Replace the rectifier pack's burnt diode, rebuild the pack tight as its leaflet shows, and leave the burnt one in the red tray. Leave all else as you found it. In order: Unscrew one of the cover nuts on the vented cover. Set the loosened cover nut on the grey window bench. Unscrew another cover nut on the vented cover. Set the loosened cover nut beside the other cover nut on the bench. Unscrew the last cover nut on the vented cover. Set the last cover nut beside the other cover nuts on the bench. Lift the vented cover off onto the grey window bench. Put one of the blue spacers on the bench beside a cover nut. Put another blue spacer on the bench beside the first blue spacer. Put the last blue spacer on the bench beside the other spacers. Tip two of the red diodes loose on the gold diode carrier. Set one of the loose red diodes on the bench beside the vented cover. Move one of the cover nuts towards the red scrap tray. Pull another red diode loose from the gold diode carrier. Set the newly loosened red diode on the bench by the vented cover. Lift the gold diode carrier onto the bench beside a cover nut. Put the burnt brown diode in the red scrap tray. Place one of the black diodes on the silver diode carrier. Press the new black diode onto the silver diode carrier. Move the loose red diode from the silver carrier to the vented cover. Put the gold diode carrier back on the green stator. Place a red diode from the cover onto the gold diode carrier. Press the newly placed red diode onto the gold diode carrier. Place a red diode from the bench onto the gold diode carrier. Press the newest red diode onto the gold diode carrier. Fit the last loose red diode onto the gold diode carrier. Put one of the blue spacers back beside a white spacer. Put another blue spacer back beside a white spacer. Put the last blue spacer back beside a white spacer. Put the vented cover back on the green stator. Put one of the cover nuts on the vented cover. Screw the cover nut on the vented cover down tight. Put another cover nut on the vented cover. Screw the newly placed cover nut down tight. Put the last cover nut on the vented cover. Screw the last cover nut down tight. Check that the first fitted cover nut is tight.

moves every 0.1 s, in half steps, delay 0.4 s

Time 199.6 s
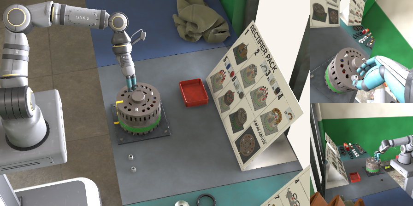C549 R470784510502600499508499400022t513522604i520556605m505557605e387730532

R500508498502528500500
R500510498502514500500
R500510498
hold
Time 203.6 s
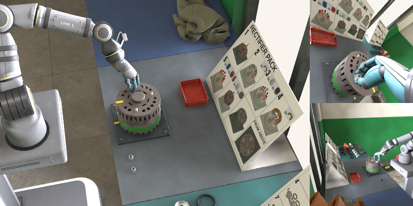C549 R471786510502600500573499432006t513530604i520547604m505549605e375719521

R504498498502434500500
R504498498502434500500
R504500498500434500500
R504500498500432500500
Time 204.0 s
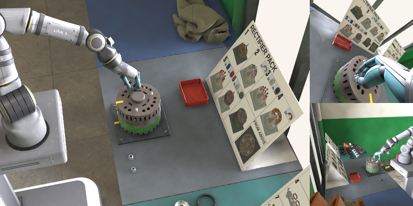C549 R471786511501600500595499469003t513531603i520547604m505549605e373711507

R504500498500432500500
R504500498500432500500
R504500498500432500500
R504500500500432502500
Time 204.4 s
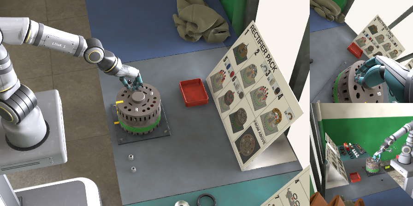C549 R471786511500600501599499517003t513532603i520547604m505549605e377705488

R504500500500432502500
R504500500502432502500t499515494m500491495
R504500500502432500500
R504500500502432500500
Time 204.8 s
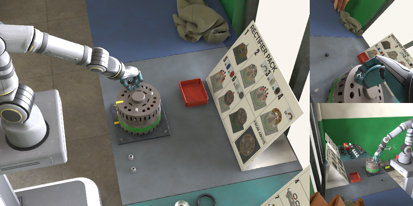C549 R471786511500600501585499553003t513532603i520547604m505549605e380704483

R504500500500432500500
R504500500500432502500
R504500502500432502500
R502500502500432500500
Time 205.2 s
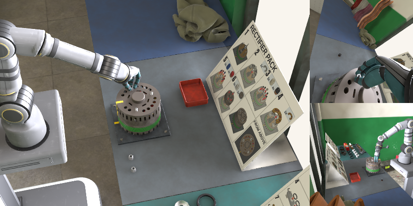C549 R471786512500600501555500584004t513531604i520546604m505548604e388705481

R502500502500432500500
R502500500500432500500
R502500500500432502500
R502500500500432500500e554524493
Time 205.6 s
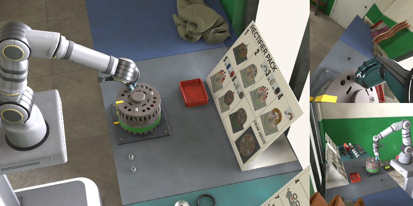C549 R471786512499600500514500599004t513531604i520546604m505548604e398706481

R502500500500432500500t498516493i499494498
R502500500500432500500
R502500500500432500500
R502500500500432500500
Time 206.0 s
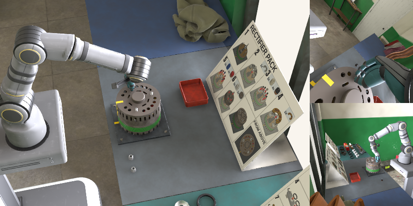C549 R471786512499600500471500596004t513531604i520546604m505548604e408710480

R502500500500434500500
R500500502498432500500
R500500502498432500500
R500500502500434500500
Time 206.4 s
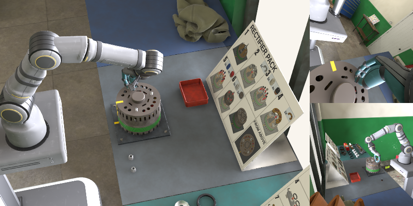C549 R470786512499600500433499574003t512531603i520546604m505549604e417714480

R500500500500444500500t502516494i498495499
R500500500500458500500
R500500500500476500500
hold
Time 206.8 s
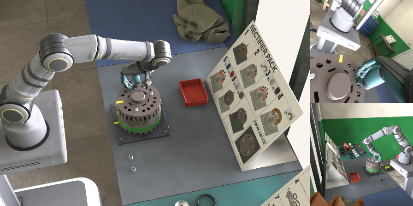C549 R470786512499600499408500539003t511531603i520545604m505549604e423719482

Rt502514495i499497499
Rt502513495m500492496
Rt502512496i499498499
Rt501509497i499499499m500494497
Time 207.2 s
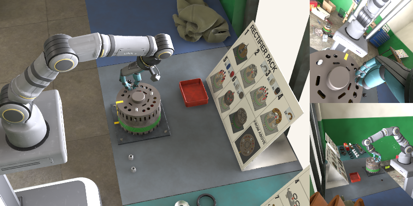C549 R470786511499600499401499516003t511531604i520545605m505549604e426721485

Rt500503499i500499500m500498499
R502502500t499500500i500501500m500501500
Rt500499500m500502500
Rt500498500i500503500m500503500
Ri500503500m500503500
Rt500494500i501509501m500506500
Rt501495500i501511501m500504500
Ri500512502m500503501
Rt501495501i499504501
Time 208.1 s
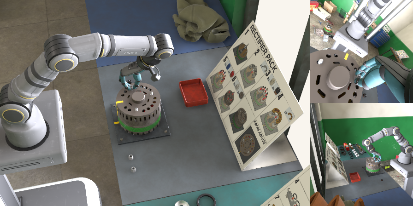C549 R470786511499600499401499515007t511528604i520546604m505551604e426721485

Rt502496501
R500498500t501498501
Ri500499500
hold
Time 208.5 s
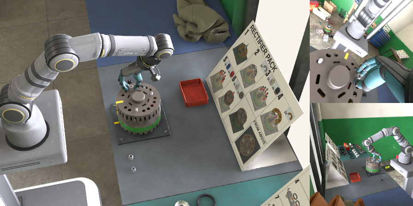C549 R470787512499600499401499516019t512525604i520557605m505556605e426721485

hold
R500494498500506500500
R500488498500512500500
R500484498500524500500
R502484498500540500500
R502488500500568500500
R502494500500594500500
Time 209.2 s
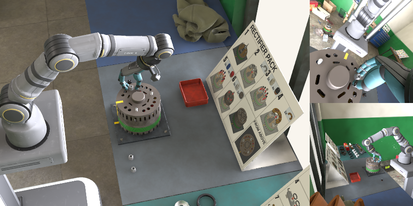C549 R470786512499600499401499517021t513522605i520556605m505556605e426721485

R502498498500610500500
R502498496502616500500
R500498498502616500500
R500498498500616500500
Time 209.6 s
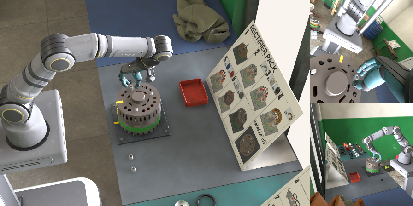C549 R470784512499600499412500547022t513522605i520556605m505556605e421717481

R500498498500616500500
R500498498500616498500
R500498498500616498500
R500500498500614500500
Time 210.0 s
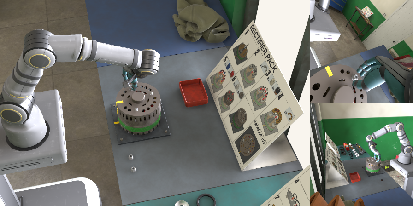C549 R471783512499600500458500591022t513522605i520556605m505556605e412711479

R500500498500614500500
R500500498500614498500
R500498500500606498500
R502498502500596498500
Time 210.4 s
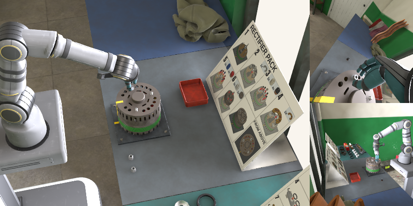C549 R471783512499600500531500595022t513522605i520556605m505556605e394705480

R502498502500592498500e461508554
R502496502500594498500
R500498500500598500500
R502498500500604500500e485532610
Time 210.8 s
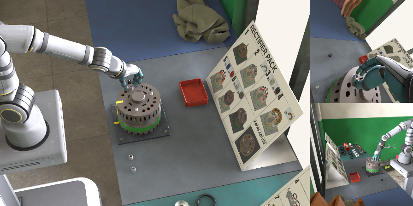C549 R471784511499600501586501550022t513522605i520556605m505556605e379704483

R502500500500612500500
R502504502500616500500
R500506502500616500500
R500504500500616500500
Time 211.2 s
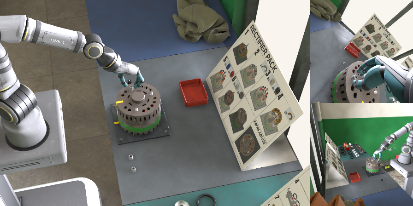C549 R471783511500600501600500493022t513522605i520556605m505556605e373707495

R500502500500616500500
R502500500500616500500
R502500500500616500500
R502500500500616500500
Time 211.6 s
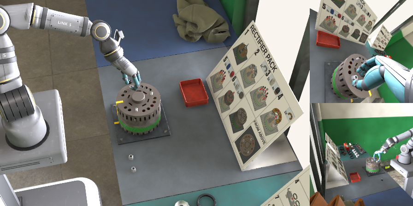C549 R471783510501600501570500429022t513522605i520556605m505556605e375716517

R500500500502612502500
R502502498502590502500
R502506498502562502500
R500508498500538500500
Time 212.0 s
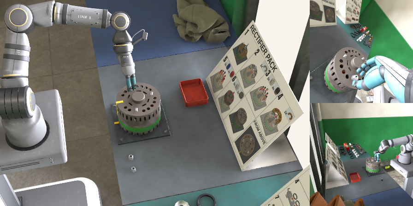C549 R470783510502600499493499400022t513522605i520556605m505556605e394732532

R500510498500524500500
R500510498
R502508498
R502504498502500500500
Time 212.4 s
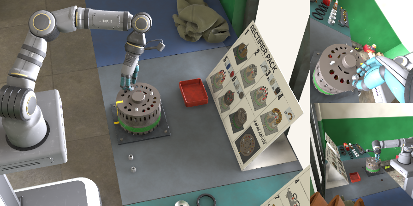C549 R470784511501600499446499416022t513522605i520556605m505556605e404737532

hold
hold
Rt500501500
R500498496t500504500i500497500m500497500
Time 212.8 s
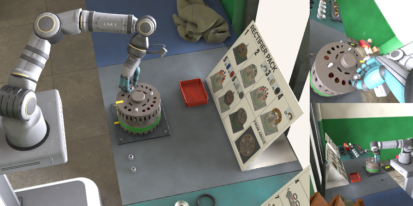C549 R470786511500600498437499422022t513522605i520556605m505556605e407739532

Rt500506500i500495500m500495500
R502498498t500506500i500495500m500495500
Rt500505500i500494500m500495500
Rt500506498i500497499m500497499
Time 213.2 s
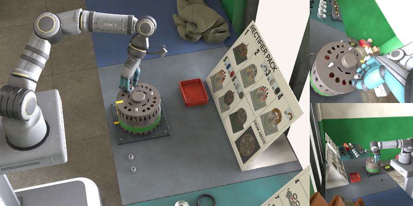C549 R470786511501600499437500422021t513522605i520556605m505556605e407739532

Rt501513496i499494498m500495498
Rt502519492i498492496m499492495
hold
Rt502519493i499491497m500491496
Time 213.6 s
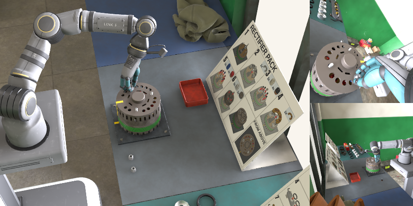C549 R470786511501600499437500422009t513529605i520550605m505550605e407738532

Rt502518493
hold
R500498496
Rt501517493i498493498
hold
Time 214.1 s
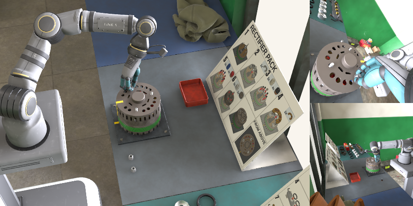C549 R470786511501600499437499422006t513531604i520549604m505550604e407739532

Rt501515494i498495498m499492496
R500498496500488500500t501513495m499493497
R500498496500474500500t500512496i498496498m499494497
R500498498500456500500m500494497
R500498498500444500500t501514495i499495498m500494497e452476503
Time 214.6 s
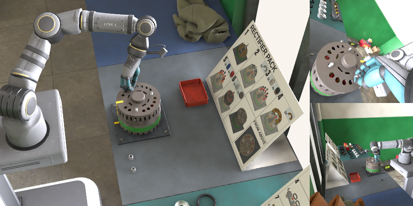C549 R470786511500600499437499422006t513530604i521548605m506550605e407738532

R500498498500436500500t501516494i499494498m500493497
R500498496500432500500t501517494
R500498496500432500500
R500498496500432500500
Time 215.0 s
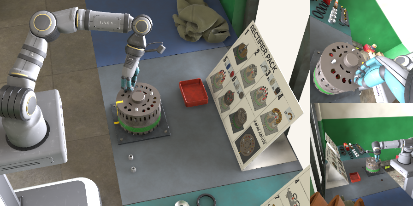C549 R470786511501600499453499412006t513530604i520548605m505549605e403737533

R500498496500432500500t500516494
R500498496500432500500t500514494
R500500496500432498500t499513495i499495498m500494497
R502500496500434498500t499512495
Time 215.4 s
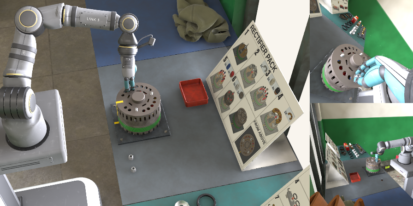C549 R470786510501600500495500400006t514530604i520548605m505549605e393732533

R502500496500434500500t499514495e459454452
R502498496500432500500t500516494m500494497
R502498496500432500500t500518493i498494498m500493497
R502498496500432500500t500519492i498493497m500492496
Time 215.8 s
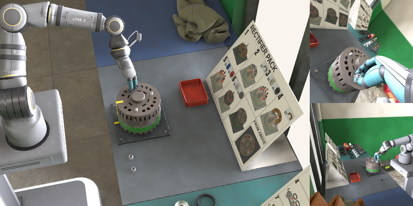C549 R470786510501600500538500407006t514530604i520548605m505549605e382726529

R502498496500434500500
R502498496500434500500
R502498498500434500500
R504498498502432500500
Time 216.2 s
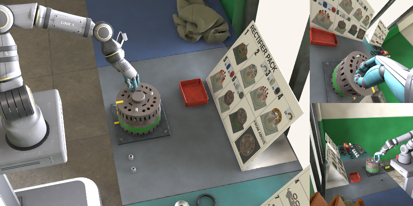C549 R471786510501600500573499432006t514530604i520548605m505549605e375717519

R504498498502432500500
R504498498500432500500
R504500498500434500500
R504500498500434502500
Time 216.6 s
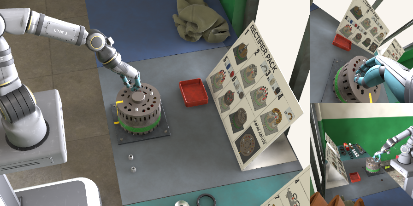C549 R471786511501600500595499469006t514530604i520548605m505549605e373710506

R504500498500432502500
R504500498500432502500
R504498498502432500500
R506498497502432500500
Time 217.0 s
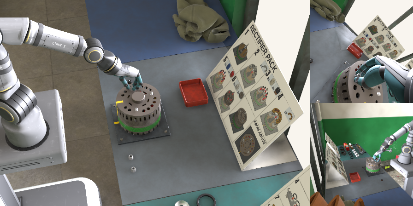C549 R471786511501600501599499512006t513530604i520548605m505549605e375705491

R506498497502432500500
R506498499502432500500
R504498500502432500500
R504498500500432500500
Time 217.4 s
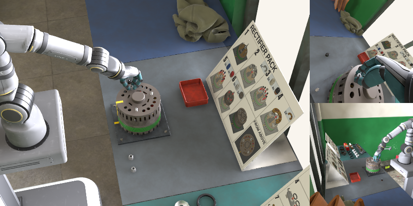C549 R471786511500600501585500553005t513531604i520549605m505549605e380704482

R504498500500432500500
R504498500500432502500
R504498500502432502500t499518493
R504498500502432502500
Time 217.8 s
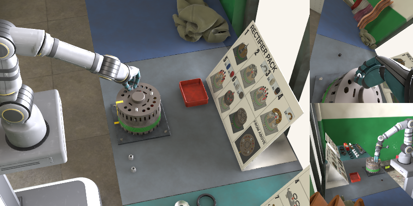C549 R471786511500600501555500584005t513531604i520549605m505549605e388704481

R504498500502432500500
R502498502500432500500
R502498502500432500500
R502498502500432500500
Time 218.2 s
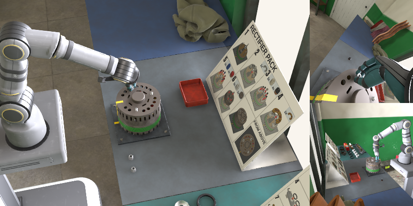C549 R471786512499600500514500599005t513531604i520549605m505549605e398706481

R502498502500432500500
R502498502500432502500
R502498502500434502500
R502498502500434502500
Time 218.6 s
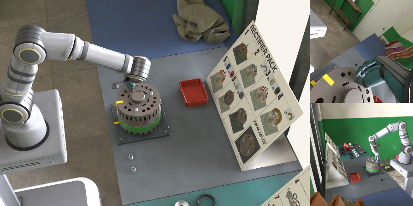C549 R471786512499600500471500596005t513531604i520548605m505549605e408710481

R500498500500432500500
R500498500500432500500
R500498500500432500500
R500498502500434500500
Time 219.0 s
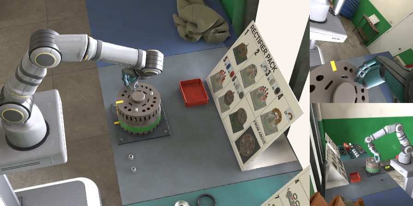C549 R470786512499600499430500571005t513531604i520549605m505549605e418715482

R500498500500444500500
R500498500500458500500
R500498500500476500500
hold
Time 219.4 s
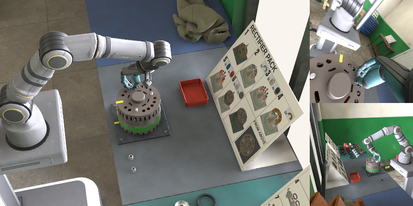C549 R470786512499600499408500539005t513531604i520548604m505549605e423718484

hold
hold
Rt500509497i499496499m500495498
Rt500501500i500499500m500499500
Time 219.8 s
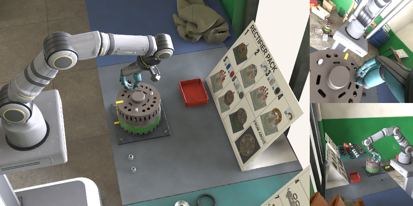C549 R470786511500600499401500516005t513531604i520548605m505549605e425721486

Rt500499500i500501500m500501500
Rt500499500i500502500m500502500
Rt500498500i500503500m500503500
Rt500498500i500503500m500503500
Rt500494500i500506500m500506500
Rm500504500
Ri500503500
hold
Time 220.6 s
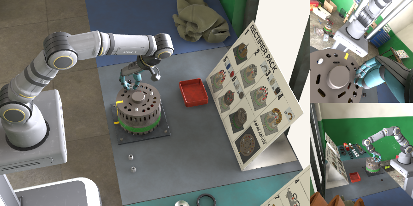C549 R470786512500600499401500516010t513528604i520551605m505551605e425721486

hold
hold
hold
hold
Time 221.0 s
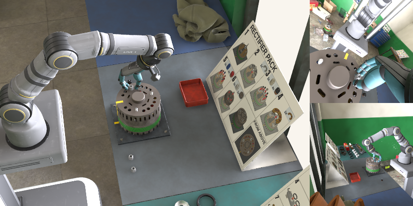C549 R470786512500600499401500516021t513523604i520556605m505556605e425721486

R500494500500506500500
R500488500500512500500
R500484498500524500500
R500484498500538500500
R500490498500568500500
R502494498500594500500
R502498496500610500500
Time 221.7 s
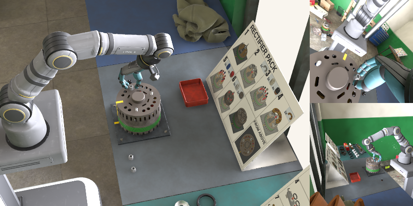C549 R470785512500600499402500521021t513522604i520556605m505556605e425720486

R500498498502614500500
R500498498502616500500
R500498498502616500500
R500500498502616500500
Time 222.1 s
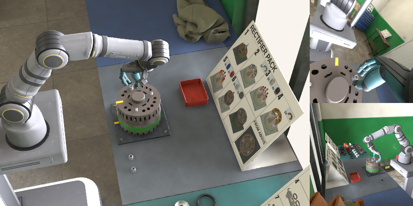C549 R470783512499600499428500569021t513522604i520556605m505556605e418715482

R500500498500616500500
R500498498500616500500
R500498498500616500500
R500498498500616500500
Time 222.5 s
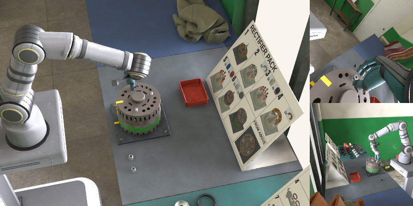C549 R471783512499600500494500600021t513522604i520556605m505556605e403708480

R500500498500614500500
R502498500500606498500e436502523
R502498500500596498500
R502498502500592498500
